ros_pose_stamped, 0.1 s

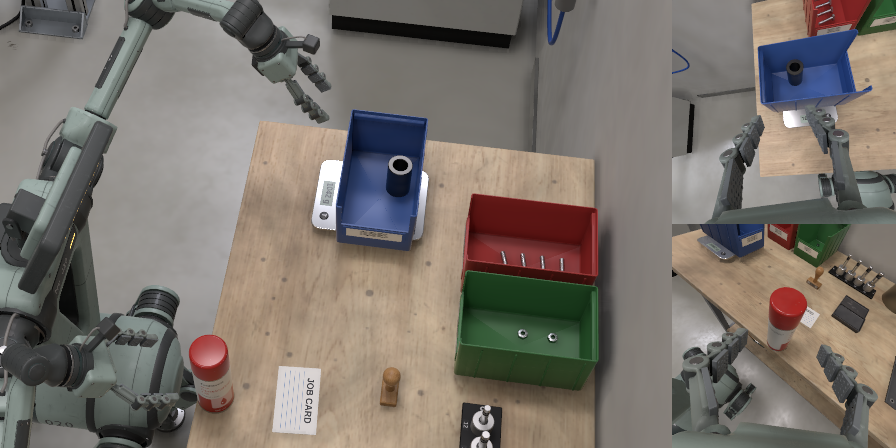R 361 -226 174, 65 38 -65, 50 -87 0, 100. L 542 331 229, 55 5 -83, 8 -100 0, 64. Camera 711 -957 1747, -6 56 -83, 99 13 2
right_pose: {position: {x: 0.3609, y: -0.2264, z: 0.1736}, orientation: {x: -0.879, y: -0.235, z: -0.401, w: 0.110}}
right_gripper: {position: 0.1000}
left_pose: {position: {x: 0.5417, y: 0.3305, z: 0.2288}, orientation: {x: -0.956, y: -0.041, z: -0.290, w: 0.012}}
left_gripper: {position: 0.0639}

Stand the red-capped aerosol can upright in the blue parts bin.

right_pose: {position: {x: 0.3610, y: -0.2265, z: 0.1739}, orientation: {x: -0.878, y: -0.235, z: -0.401, w: 0.110}}
left_pose: {position: {x: 0.5394, y: 0.3309, z: 0.2288}, orientation: {x: -0.957, y: -0.041, z: -0.287, w: 0.012}}
